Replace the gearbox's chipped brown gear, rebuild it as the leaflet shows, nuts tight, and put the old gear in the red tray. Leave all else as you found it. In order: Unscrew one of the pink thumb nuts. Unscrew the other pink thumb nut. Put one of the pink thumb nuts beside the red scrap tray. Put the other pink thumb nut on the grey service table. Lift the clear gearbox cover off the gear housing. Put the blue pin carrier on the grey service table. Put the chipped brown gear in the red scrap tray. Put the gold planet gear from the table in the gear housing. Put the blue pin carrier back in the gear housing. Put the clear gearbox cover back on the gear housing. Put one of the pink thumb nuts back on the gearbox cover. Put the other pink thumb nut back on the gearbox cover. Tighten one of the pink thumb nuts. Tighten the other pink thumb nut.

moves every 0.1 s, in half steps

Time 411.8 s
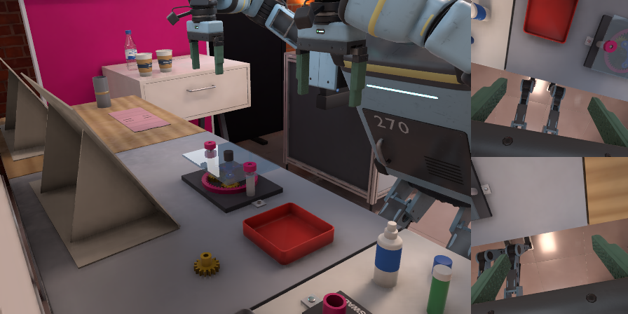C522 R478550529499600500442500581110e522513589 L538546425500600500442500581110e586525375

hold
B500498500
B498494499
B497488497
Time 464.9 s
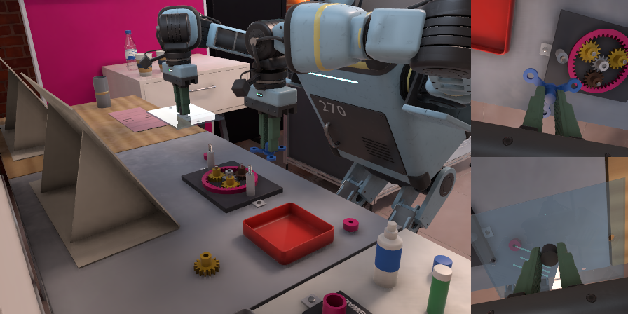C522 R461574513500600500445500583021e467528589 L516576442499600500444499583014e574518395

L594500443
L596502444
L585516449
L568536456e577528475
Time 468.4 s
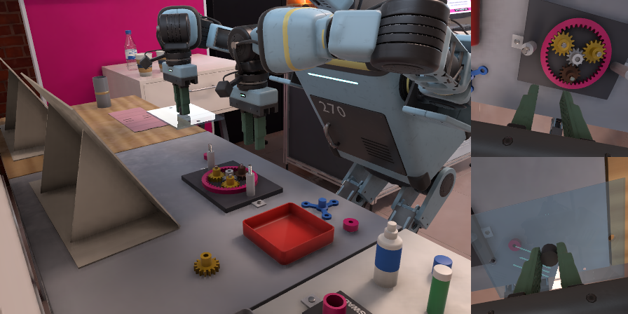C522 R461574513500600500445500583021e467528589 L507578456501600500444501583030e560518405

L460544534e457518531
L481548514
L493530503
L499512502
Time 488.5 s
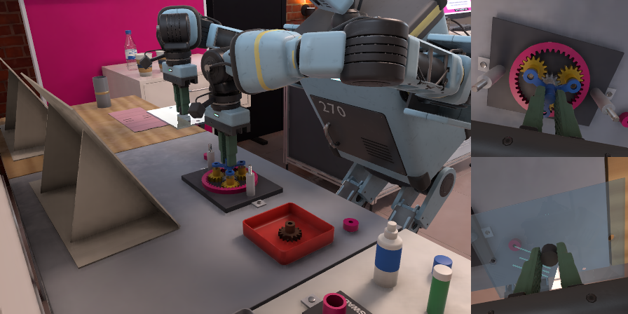C522 R461574513500600500445500583021e467528589 L492589457500600500443500582014e552525410

L500510500
L500510500
hold
L500504500
hold
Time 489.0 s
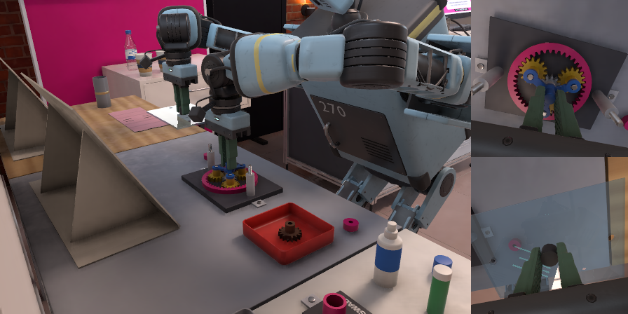C522 R461574513500600500445500583021e467528589 L492591457500600500443500582014e552526410

hold
L500500500
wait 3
L500500500500500500516
hold
hold
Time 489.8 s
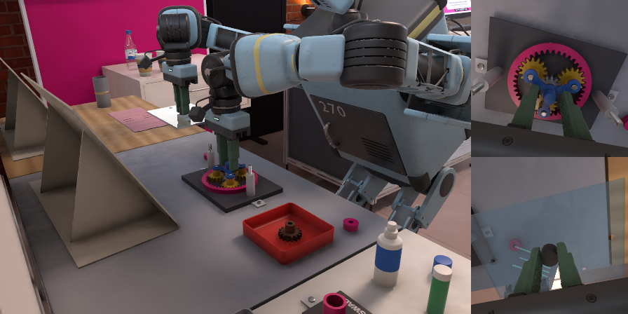C522 R461574513500600500445500583021e467528589 L492591457500600500443500582030e552526410

hold
R504498493 L500496500
R517498471 L502484501
R530498448 L506466499
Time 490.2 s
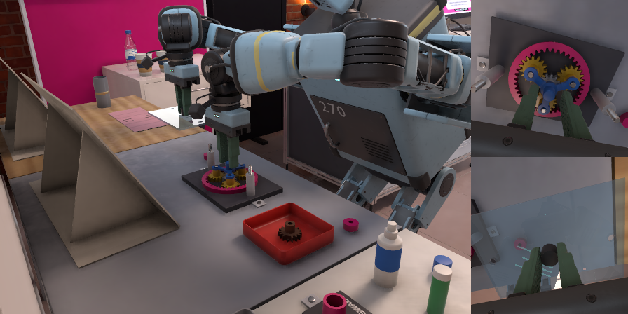C522 R463574508500600500445500583021e466528586 L492588458500600500443500582030e552525410

R544500428 L512444489
R550500415e497482418 L526436476500498500505
R552496412 L548458460500494500500
R551494414 L567482444500492500500e569484448
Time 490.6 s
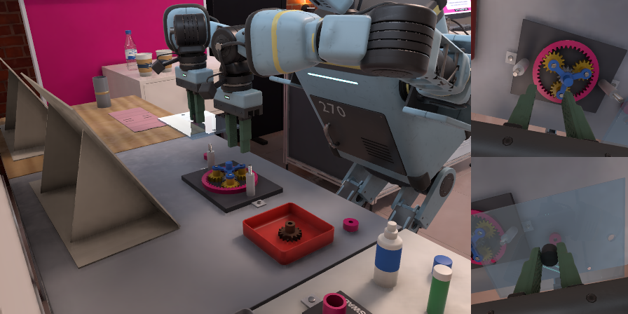C522 R474574490500600500445500583021e465525569 L500578451500600500441500581035e559520405

R552498412 L576492433500492500500
R550498411 L581496429501492498500
R550498411e523488409 L584498429501492498500e594504445
R550500415 L585498427500492500503
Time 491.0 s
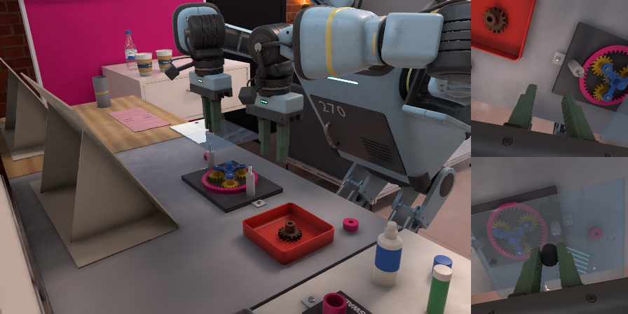C522 R484573470500600500445500583021e469523548 L518577435500600501436499577035e578519392

R543504425 L582498425498492499500
R536512440 L579502425499492497500
R525522456 L578502427501492498500e603522473
R515526474e511508473 L577504431500492500503
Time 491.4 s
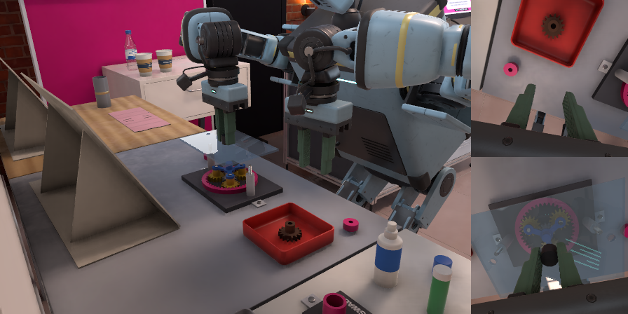C522 R491577458500600500445500583021e474524534 L535577418500600501431499573041e601524383

R508516488 L577508439498492499500
L566522448498494499500
L545550462
L523570480501498498500
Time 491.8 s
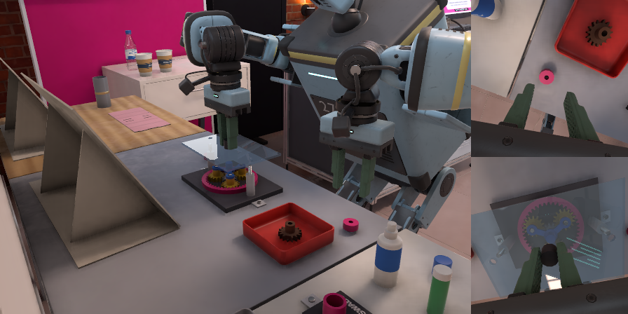C522 R492578457500600500445500583021e474524532 L547583409500600500429500570041e619532381

L508568491
L501550498
L500526500e497500501
hold
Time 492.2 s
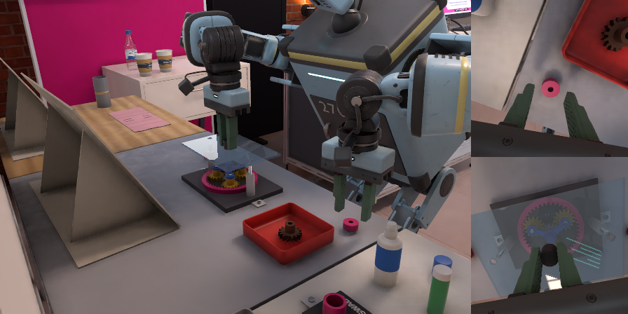C522 R492579457500600500445500583021e474525532 L548594407500600501428500570041e620536380

hold
hold
hold
R497504501
R496508502
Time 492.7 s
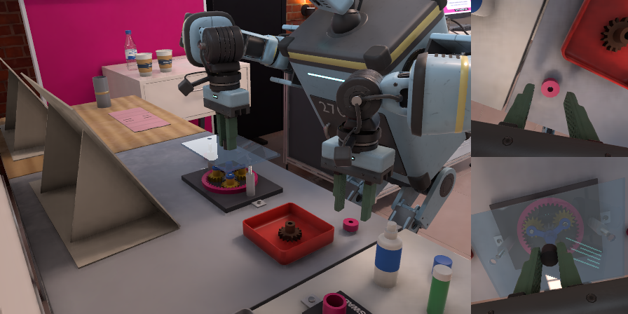C522 R492579457500600500445500583021e474525532 L548594407500600501428500570041e620535380

R496512502
R500512500
R503510499
R503510499
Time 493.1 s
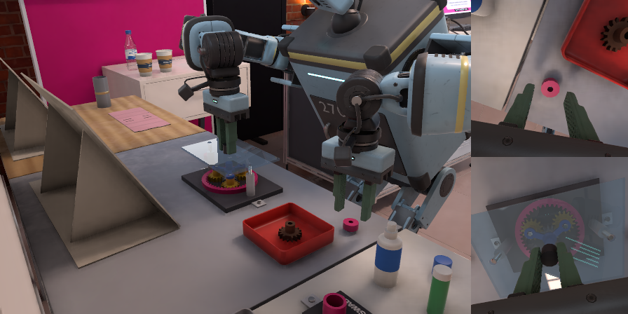C522 R491582457500600500445500583021e474526532 L548594407500600501428500570041e620535380

R500512500
R500510500
R500508500
R500510500
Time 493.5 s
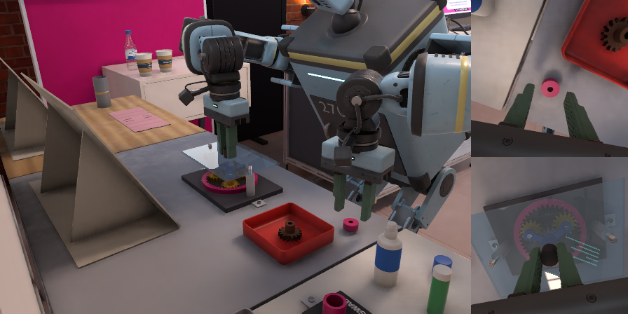C522 R491584457500600500445500583021e473527532 L548594407500600501428500570041e620535380

R499510502
R499510502
R500508500
hold
hold
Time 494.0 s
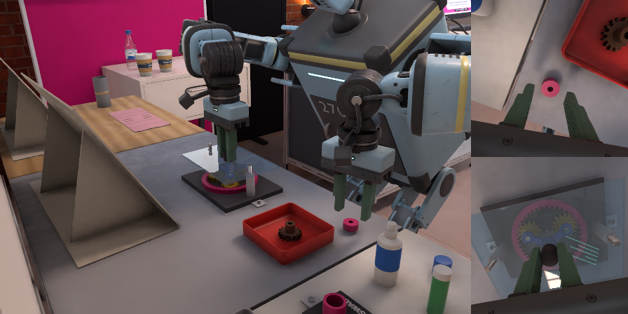C522 R491586457500600500445500583021e473529532 L548594407500600501428500570041e620535380

R500500500
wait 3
R500500500500500500519 L499516502
R500498500 L501532503
R498482499 L501536503
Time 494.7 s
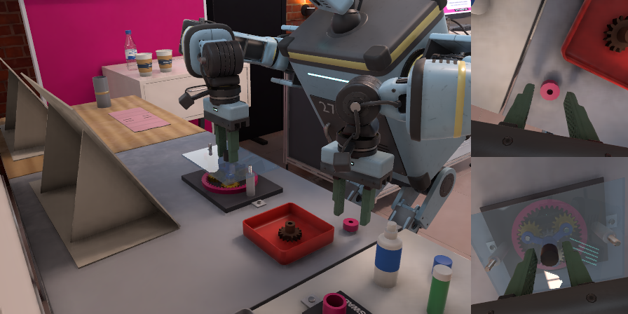C522 R491586458500600500445500583040e473529532 L548598408500600501428500570041e620536380

R498466503500494500500 L502532504500500500472
R491464520500464500500 L502518501
R483472539500432500500
R480484552500412500500e477502552
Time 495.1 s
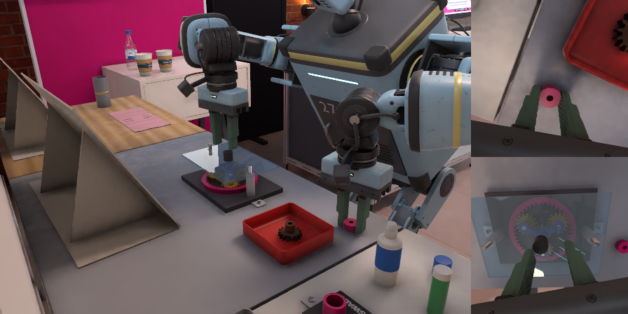C522 R489579462500600500424500565040e471527537 L548602408501600501428500570025e619538380

R479494556500402500500
R478498558500400500500
R476498556500400500504e479514556
R475500558502400501500
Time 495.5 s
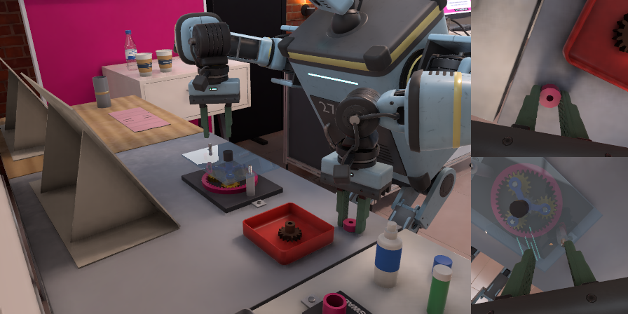C522 R485578474500600499400500496044e466530549 L548602408500600501428500570025e619538380

R478500558500400500497
R480500559500398500500e486518556
R478500558500398500500
R479506556502400501500e492516555
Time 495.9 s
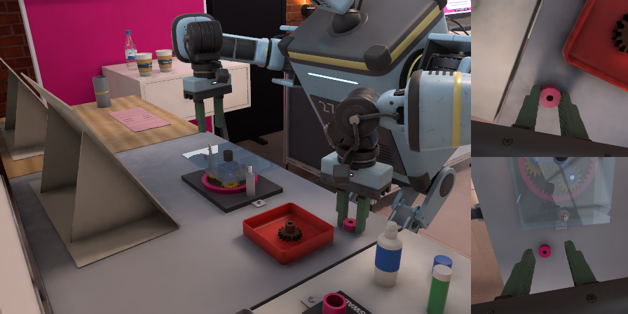C522 R480578487501600499431500427041e463534562 L548602408500600501428500570025e619538380

R482518553502404501500
R485544540500424500500
R489568527500450500504e496536531
R496570514500474500500
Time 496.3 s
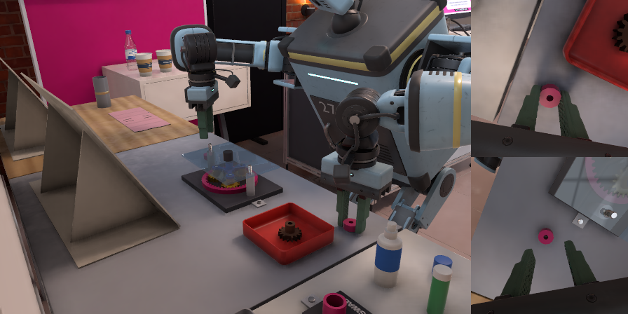C522 R477587496501600499482500402042e462541572 L548602408500600501428500570025e619538380

R499558504
R502534501500500500497
hold
R500500500
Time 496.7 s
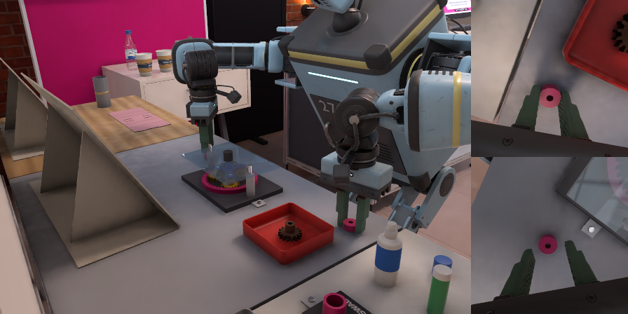C522 R477595497501600499485499401042e462545573 L548602408500600501428500570025e619537380

hold
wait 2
R502514501
R502530501
R503534499
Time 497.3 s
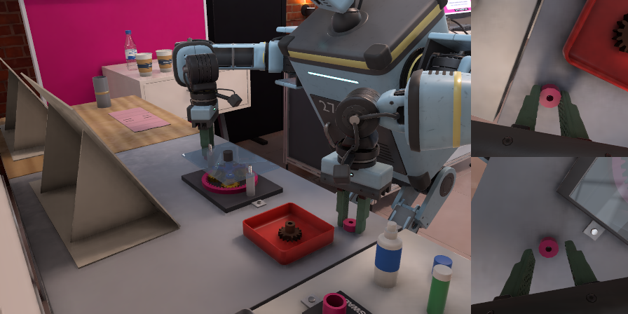C522 R478598497501600499485500401042e462546573 L548602408500600501428500570025e619537380

R501528498
R503518499
hold
R500500500
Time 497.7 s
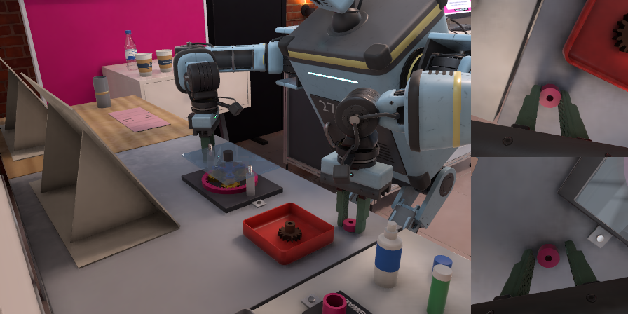C522 R478602497501600499485499401042e462548573 L548602408500600501428500570025e619537380

R500500500500500500472
hold
hold
hold
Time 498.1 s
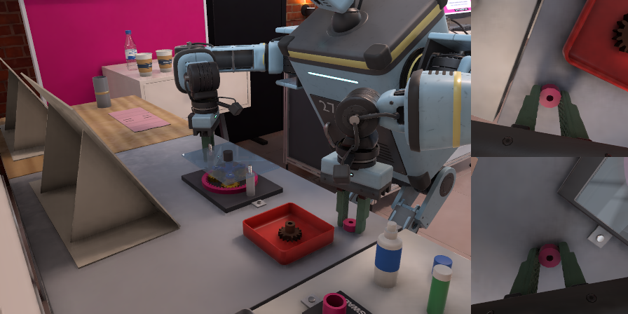C522 R478602497501600499485499401027e462548573 L548602408500600501428500570025e619537380

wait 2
R500496500 L500496500
R500488500 L500488500
R499460502 L498458499
R497434501e501460498 L497428498
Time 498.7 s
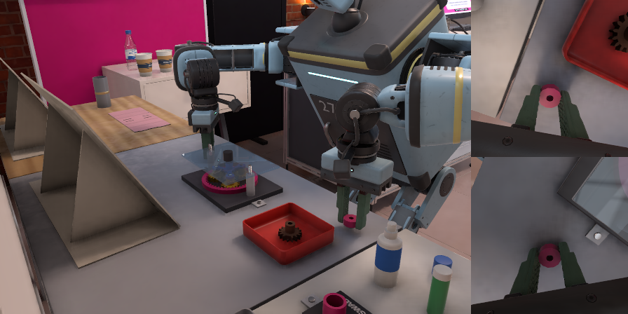C522 R478598497501600499485499401027e462547573 L548598408500600501428500570025e620536380

R499416497500496500500 L497410501500498500500e501468506
R502412494500484500500 L492410504500494500500
R503430481500454500500 L472430520500486500500
R503456466502424501500 L450458539500476500500
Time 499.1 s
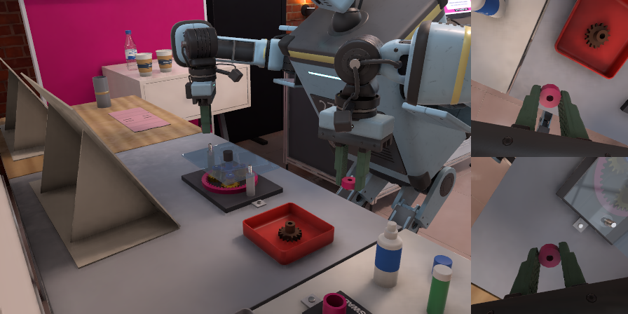C522 R478581495501600499502499400027e463537570 L545579410500600501425500566025e617529381

R503476456500408500500 L430478550498468499500e415458512
R504490455500404500500 L418492558500462500500
R506496456500404500500e504502455 L414498563500458500500
R507498457499404502500 L413500565502458501500
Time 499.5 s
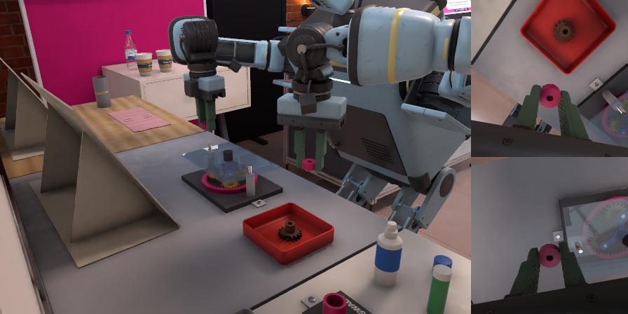C522 R479577486501600501567500426027e463537559 L528576422501600500409501542025e596521385

R507502457497404501500 L413502562502458501500e402474538
R506504458498408499500 L414502556499460502500
R503506463500422500500 L426502549499466502500
R502512472499440502500 L442504543502472501500
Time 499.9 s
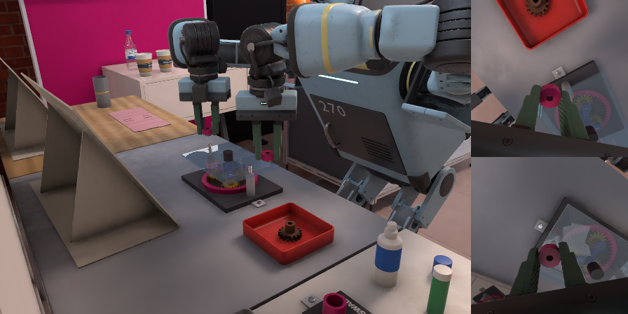C522 R480578477501600501599499484027e464539550 L511577435501600500401501514025e575516395

R503508485499466502500 L457508531501478503500
R501502496500490500500 L468514522501484503500
L482510512500490500500e484498513
Re499492504 L495504504
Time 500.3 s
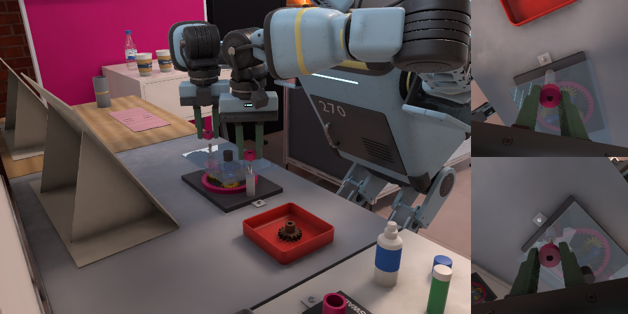C522 R480579475501600500600499499027e465541548 L503579441500600500400500501025e568516399

hold
hold
hold
hold
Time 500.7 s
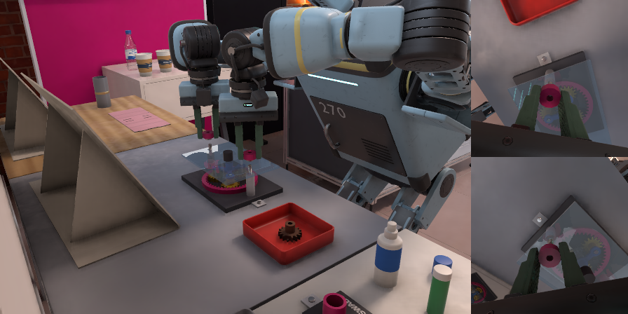C522 R480579475501600500600499499027e465539549 L503579441500600500400500501025e568516400

R503508502 L499508502
R505514503 L501512503
L501510503
R500504500 L500504500
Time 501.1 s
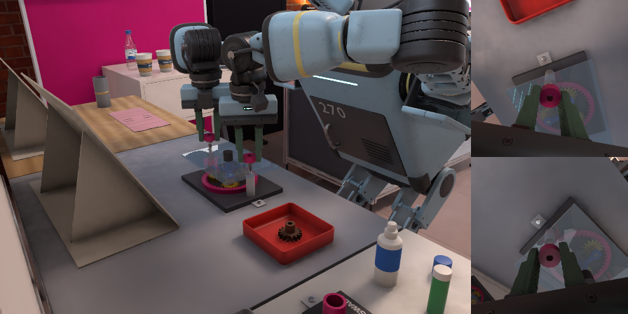C522 R481581475500600500600500499027e465540549 L503581441500600500400500501025e568517400

hold
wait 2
L500502500
R501502498 L500504500
R501508498 L500506500
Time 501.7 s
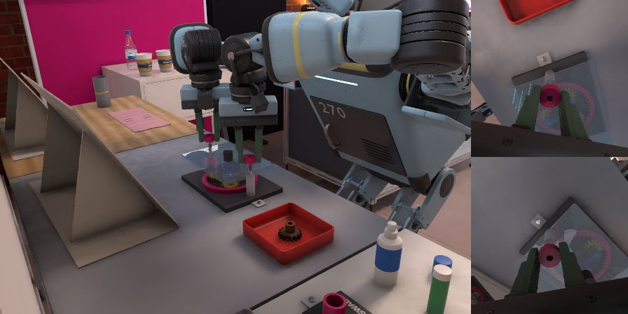C522 R481581475501600500600499499027e465541549 L503581441500600500400500501025e568517399

R500512500 L500510500
R500512500 L500512500
R498510499 L500510500
R498510499 L500510500
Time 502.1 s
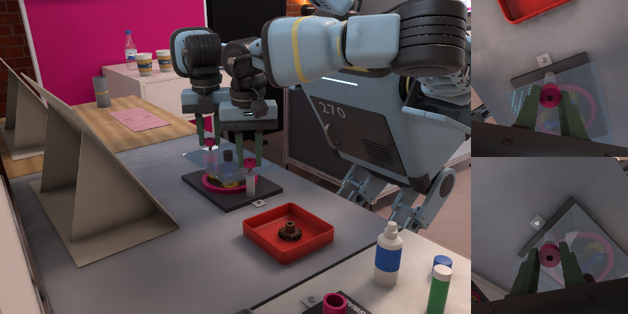C522 R481584475501600501600499499027e464542549 L503583441500600500400500501025e567519399

R500510500 L500510500
hold
R498504499
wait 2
R501504498500536500500 L500504500500536500500e499502497
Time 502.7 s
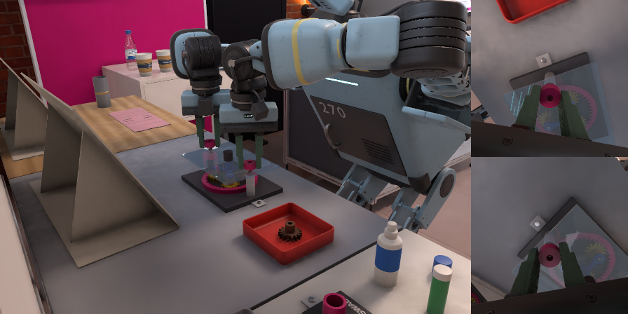C522 R481584475501600501600499499027e464543549 L503584441500600500400500501025e567519399

R501504498500572500500 L503504499500574500500
R501504498500594500500e501474506 L503504499500596500500
R501504498500608500500 L504504498500606500500e500518493
R501506498500612500500 L504504498500610500500
